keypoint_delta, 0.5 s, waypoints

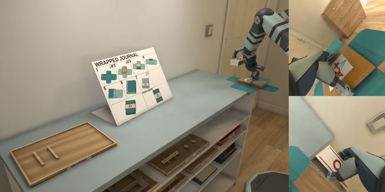R 662 424 1586, 0 100 0, -70 0 72, 44, tips 13 10 104, 17 71 105, 4 62 105, -10 65 102. L 709 519 1412, 0 100 1, -73 0 -69, 81, tips 14 18 99, 17 -96 101, 3 -95 102, -9 -96 99. Base. Camera 1397, 0 40 91, 100 0 0

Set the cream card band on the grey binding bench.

R436519482486500505505500481t500506500i500499500m500497500r500499500 L498498500500500500500500500t500480505i499516505m500507501r499501500 B500500500
